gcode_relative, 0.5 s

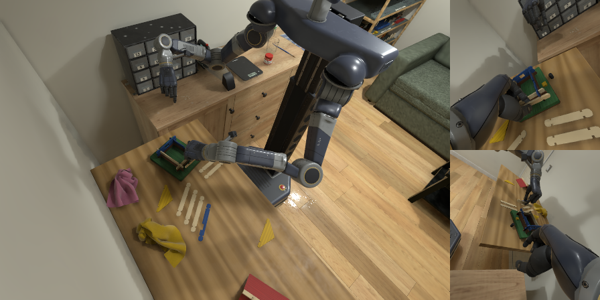R 465 -300 133, 5 15 -99, 34 93 16, 21, tips 15 22 124, 15 72 126, 6 43 74, -10 40 66, -21 39 60. L 535 26 96, 5 -17 -98, -39 90 -18, 0, tips 15 -36 124, 17 -52 126, 6 -43 71, -10 -41 63, -21 -39 57. Base. Camera 777 496 904, -37 -44 -82, -83 55 8

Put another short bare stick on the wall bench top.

T1 G91 G1 X-0.1 Y0.4 Z0.2 A0.0 B0.0 C0.0 S20.8
T2 G91 G1 X-56.4 Y67.5 Z-49.6 A-13.3 B-4.7 C-2.1 S0.0
